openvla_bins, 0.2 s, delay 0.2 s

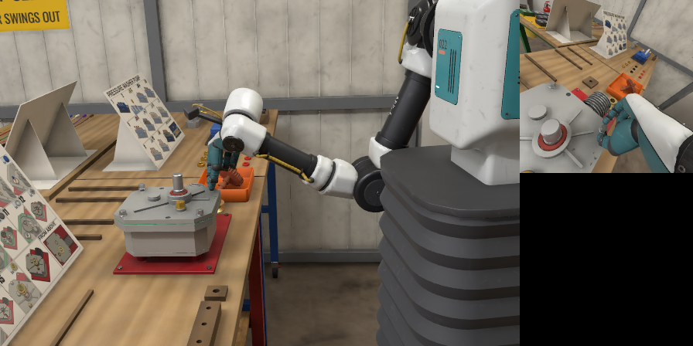R -112 20 1254, -23 94 27, -19 -31 93, 9, tips 14 30 124, 15 64 125, 6 45 64, -10 43 57, -22 42 52. Base. Camera 1442, -4 -94 -32

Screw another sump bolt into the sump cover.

128 127 128 141 60 89 30 128 128 128 128 127 129 128 128 131 128 127 132 128 128 131 128 128 128
